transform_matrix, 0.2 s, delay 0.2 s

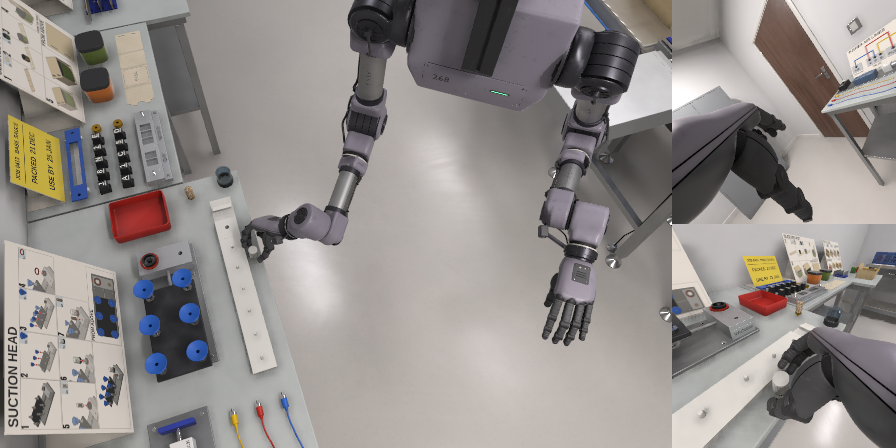R 379 -419 33, 46 -26 -85, -49 -87 0, 43, tips 15 18 124, 23 76 126, 5 76 125, -11 40 66, -27 37 60. L 399 300 221, 50 0 -87, -87 0 -50, 96, tips 15 12 123, 26 -105 124, 5 -106 125, -16 -106 122, -40 -102 103. Base. Camera 929 -8 1306, -48 -16 -87, -33 94 1
right matrix: 0.738 -0.493 0.460 0.379 -0.420 -0.870 -0.259 -0.419 0.528 -0.002 -0.849 0.033; gripper: 0.043; thumb: 0.015 0.018 0.124; index: 0.023 0.076 0.126; middle: 0.005 0.076 0.125; ring: -0.011 0.040 0.066; little: -0.027 0.037 0.060
left matrix: 0.001 -0.865 0.502 0.399 -1.000 -0.002 -0.002 0.300 0.003 -0.502 -0.865 0.221; gripper: 0.096; thumb: 0.015 0.012 0.123; index: 0.026 -0.105 0.124; middle: 0.005 -0.106 0.125; ring: -0.016 -0.106 0.122; little: -0.040 -0.102 0.103
base: 0.000 0.000 0.000

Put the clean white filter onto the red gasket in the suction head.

right matrix: 0.739 -0.493 0.459 0.378 -0.420 -0.870 -0.259 -0.419 0.527 -0.002 -0.850 0.032; gripper: 0.034; thumb: 0.015 0.023 0.124; index: 0.022 0.071 0.125; middle: 0.005 0.071 0.125; little: -0.027 0.037 0.059
left matrix: 0.001 -0.865 0.501 0.399 -1.000 -0.002 -0.002 0.300 0.003 -0.501 -0.865 0.221
